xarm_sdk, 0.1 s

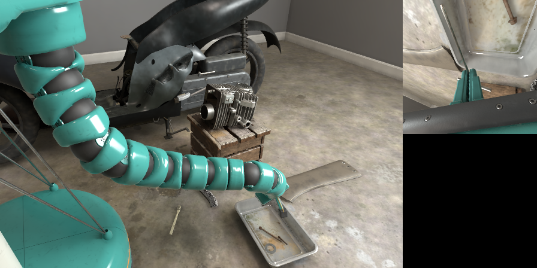R 527 -614 118, 56 2 -82, -62 67 -41, 2. Camera -267 -632 884, 79 30 -54, 35 -94 0
arm.set_servo_cartesian([527.5, -614.4, 117.9, -153.6, 22.9, -125.9])
arm.set_gripper_position(16)

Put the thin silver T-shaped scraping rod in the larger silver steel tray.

arm.set_servo_cartesian([527.6, -615.0, 104.0, -153.6, 23.0, -125.9])
arm.set_gripper_position(0)
